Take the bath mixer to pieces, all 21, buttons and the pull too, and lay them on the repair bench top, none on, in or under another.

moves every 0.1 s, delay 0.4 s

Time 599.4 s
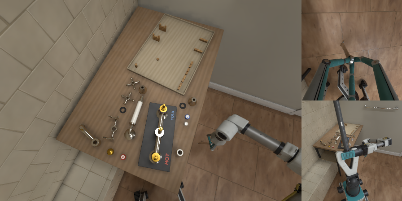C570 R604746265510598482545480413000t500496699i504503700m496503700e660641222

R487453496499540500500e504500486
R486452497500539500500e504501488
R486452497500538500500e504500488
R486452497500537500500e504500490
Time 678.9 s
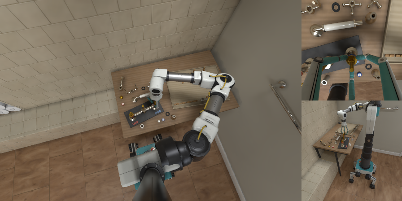C569 R511752342500600500599500489028t500479699i518511699m483510699e598670338

R499499498500427500500t500510497i488489495m512493496
R499499498500428500500t500511497i486488494m514492495
R499498498499428500500t500512497i485488494m515491495
R499498498499427500500t500511497e501492500
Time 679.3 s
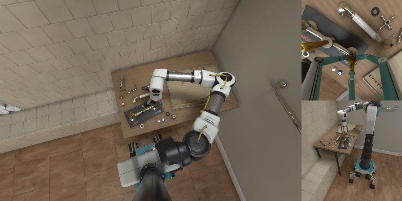C569 R511752342500600500575500566029t500479699i519511699m483511699e598667339

R499498498500427499500
R499498498500427500500i486487494m515490494
R499499498500427500500
R499499498499431500500t500508498i489490496m512493496
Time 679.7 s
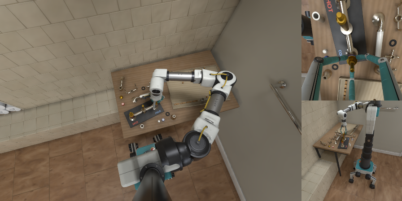C569 R511752342500600500502500600028t500480698i518511699m483511699e598665339

R499498498500450499500t500503499i497497499m504498499
R499498497500473499500t500499500i501500500m500501500
Ri502501500m500501500
Rt500499500i503501500m500501500
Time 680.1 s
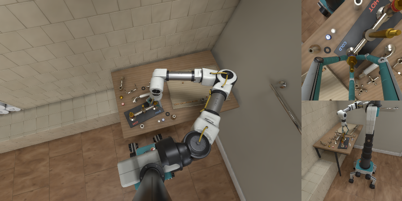C570 R511752342500600500427500568028t500480699i518511698m482510699e598663339

Rt500498500m500501500
R499499499500500500500
Rm500501499
hold
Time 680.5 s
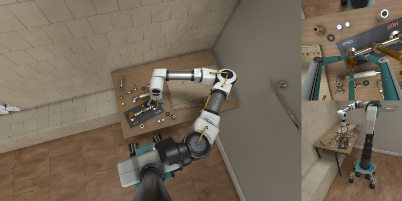C569 R511752342500600500408500540032t500478699i519512699m480511699e597663340

Rm501501499
Rm501500500
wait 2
R500499499500523500500e503499498
R500499499500546500500
R499499499500565500500
R499499499500571500500
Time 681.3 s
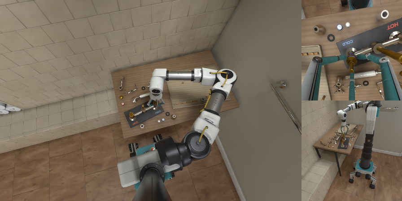C569 R511752342500600500408500540036t500476699i521513699m479513699e597663340

R499499499501573500500
R499499499501573500500e504504497
R499499498501573500500i501500500m499500500
R499499499500573500500t500499500m498500500
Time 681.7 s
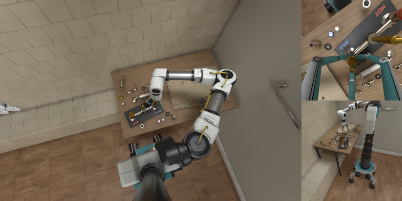C569 R511752342500600500447500585036t500476699i521513699m479513699e598664340

R499499499500573500500i502500501
R500499499500573500500t500498501e506506496
R500499499501572500500m499501501
R500499499501572500500
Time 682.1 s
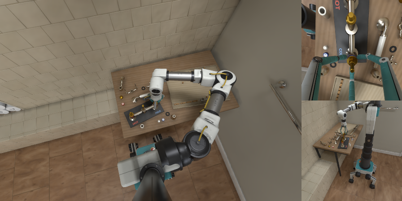C569 R511752342500600500528500596036t500476699i521513699m479513699e598666339

R499499498501572500500e503505497
R499499499500573500500
R499499499500573500500
R499499499500573500500
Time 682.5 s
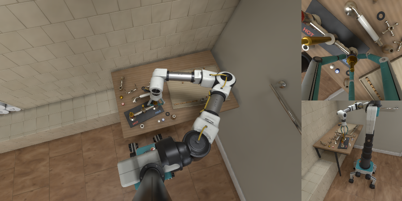C569 R511752342500600500590500544040t500474700i523513700m477514700e598668339

R499499498501573500500e504505497
R499498498501573500500
R499499498501573500500
R500499499500573500500
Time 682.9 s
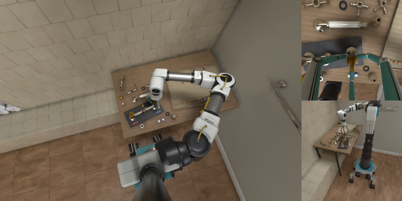C569 R511752342500600499593500463040t500474700i523513700m477514700e599670338

R499499499500573500500e503505497
R499499499500569500500t500504500i497498500m503498500
R499499499500549500500t500506500i495497500m505497500
R499499499500527500500m505497500
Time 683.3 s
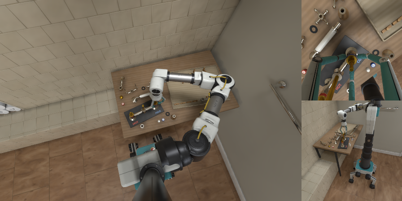C569 R511752342500600500534500406040t500474700i523513700m477514700e599672338

Rt500503499i497498499m503498499
Rt500507497i492496497m507496497
Rt500509497i489494496m510494496
Rt500508498i491496497m508495497
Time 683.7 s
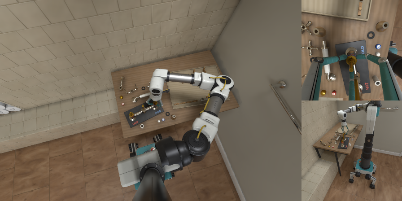C569 R511752342500600500472500404032t500477700i519511700m481511700e599674337

Rt500509498i490495497m509494497
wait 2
R499498498500477500500
R499498498500453500500
R499498499500435500500
R499498499500429500500t500511497i490493496m511494496e502491501
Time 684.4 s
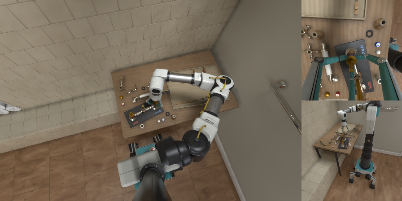C569 R511752342500600500470500404029t500478699i518510699m482511699e599674337

R499498499500427500500t500512496i488492495m513493495
R499498498500427500500t500513496i486491495m515492495
R499498498500427500500t500509497i491494497m509495497
R499498498500427500500t500508498
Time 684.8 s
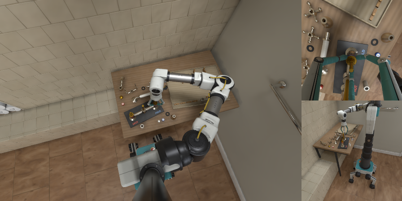C569 R511752342500600500530500405029t500478699i518511699m482510699e599673337

R499498498500427500500i490493497m509494497e502491500
R499498498500427500500t500510497i488492496m511493496
R499498498500427500500t500512496i486491494m513492495
R499498498500427500500t500510497i488491495m511493496
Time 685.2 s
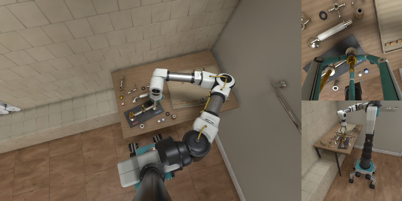C570 R511752342500600500591500458029t500479699i518511699m483510699e598670338

R499498498500427500500t500511497i486490494m513491495
R499498498500427500500i485489495m514490495e503492500
R499498498500427500500
R499498498500427500500t500511497
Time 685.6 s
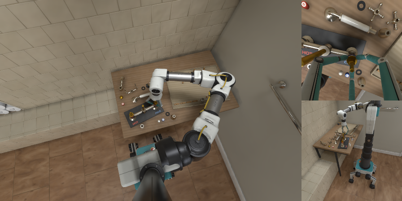C570 R511752342500600500592500540029t500479698i518511699m483511699e598668339

R499498498500427500500
R500498498500427500500
R500498498500427499500e501492500
R499498498500427499500
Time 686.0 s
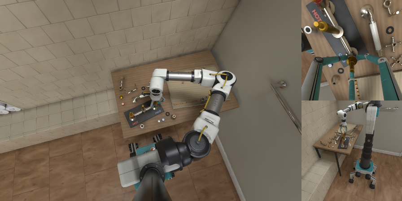C570 R511752342500600500532500595028t500480698i518511699m482511699e598665339

R499498498500427499500
R499498498499431500500t500508498i489492496m512493496
R500498498499451500500t500503499i497497499m504498499
R500498498500473500500t500500499i501500500m500501500
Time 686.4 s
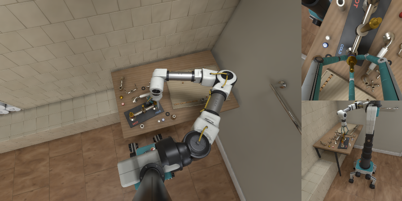C570 R511752342500600501451500587028t500480698i517511699m482511699e597663340

Rt500499500i502501500m500501500
Rt500498500i503501500m500501500
Rt500498500m499501500
hold
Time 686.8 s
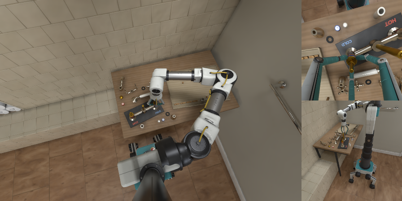C569 R511752342500600500409500542031t500478698i517512699m480511699e598663340

Ri501500500
Ri502500500
Rt500499501m499501500
Rt500498501
Ri501501500
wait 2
R499499499500523500500
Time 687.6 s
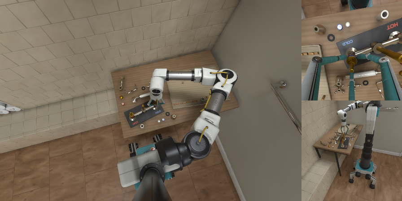C569 R511752342500600500408500540037t500475699i522513699m478513700e598663340

R499499499500546500500
R499499499500565500500e503503498
R499499499500571500500
R499499499500573500500
R499499499500573500500
R500499499500573500500
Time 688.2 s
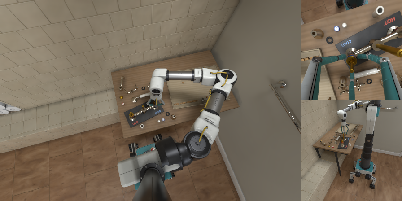C569 R511752342500600500424500565039t500474699i522513699m478513700e598664340

R500499499501573500500e504504497
R500499499501573500500
R499499499501573500500
R499499499500573500500
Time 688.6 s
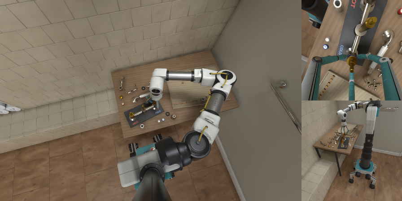C569 R511752342500600500497500600039t500474699i522514699m478513700e598666339

R499499499500573500500e504505497
R499499499500572500500
R499499498501572500500
R500499498501573500500
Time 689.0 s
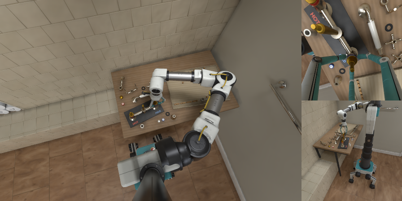C569 R511752342500600500572500569039t500474699i522514699m478513700e598667339

R500499499501573500500e503504497
R499499499500573500500
R499499499500573500500
R499499499500573500500
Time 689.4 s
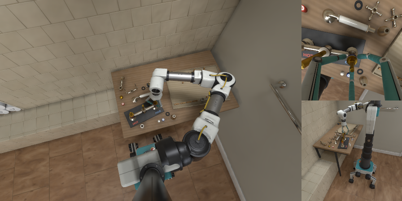C569 R511752342500600500600500493039t500474699i522514699m478513700e598669338

R499499499500573500500
R499499498501572500500
R499498499501569500500t500502500i499499500m502498500e503504497
R499499498500549500500t500504500i497498500m504497500
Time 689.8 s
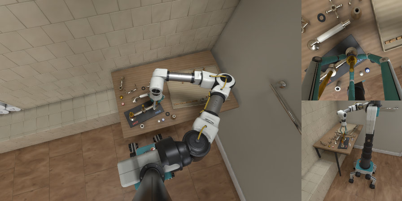C569 R511752342500600500569500428039t500474699i522514699m478513700e599670338

R500499499500527500500t500504500m504497500
Rt500504500i497498500m503498500
Rt500502499m503499499
Rt500506498i493496498m509495497
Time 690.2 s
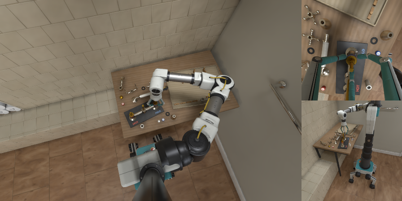C569 R511752342500600500485500401037t500475699i522513699m479512700e599673337

Rt500507498i492495498m510494497
Rt500508498i492495497m510494497
Rt500509498i490494497m512493496
hold
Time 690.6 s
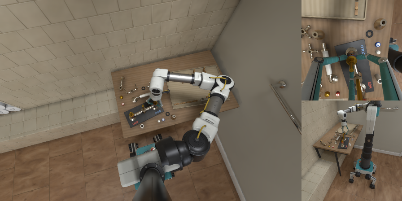C569 R511752342500600500471500404029t500479699i518511699m482510699e599673337

Rt500509498
Rt500510497i489493496m513492495
hold
R499498498500488500500t500512496i487491495m516491494
R499498498500466500500t500513496i485491495m517490494
R499498498500445500500
R499498498500432500500i486490495
R499498499500428500500e502491501
R499498499500427500500
R499498499500427500500t500509498i491493497m511495497
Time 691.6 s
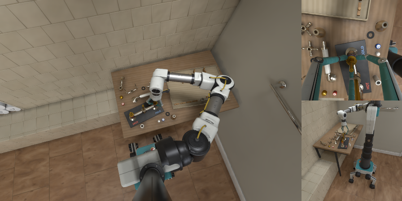C569 R511752342500600500483500401028t500479699i517511699m482509699e599673337

R499498499500427500500i491492497
R499498499500427500500
R499498499500427500500e502492500
R499499498500427500500
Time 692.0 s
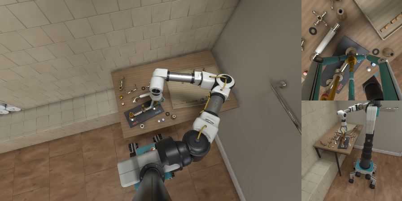C569 R511752342500600500566500425028t500479699i518511699m483509699e599670338

R499499498500427500500
R499499498500427500500
R499498499500427500500t500508498i490491496m511492496
R499498499500427500500e503492500
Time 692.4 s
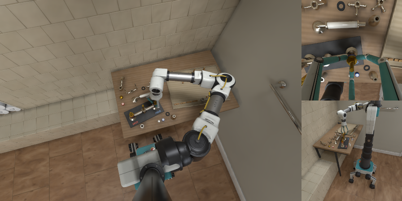C569 R511752342500600500600500499029t500479699i518511699m483510699e598668339

R499498498500427500500t500509497i488490495m513491495
R499499498500427500500t500511497i486489494m516491494
R499499498500427500500t500509497i488491495m514492495
R499498498500427500500t500510497i487490495m516491494
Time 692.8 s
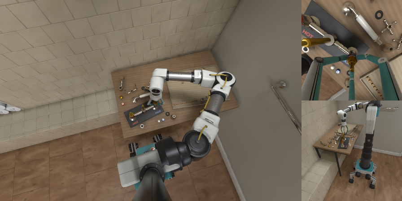C569 R511752342500600500568500574029t500479699i518511699m482510699e598667339

R499497498500427500500t500512496i485488494m518490493e503492499
R499497498500427499500t500512497
R499496498500428499500i485489494
R499497498500440499500
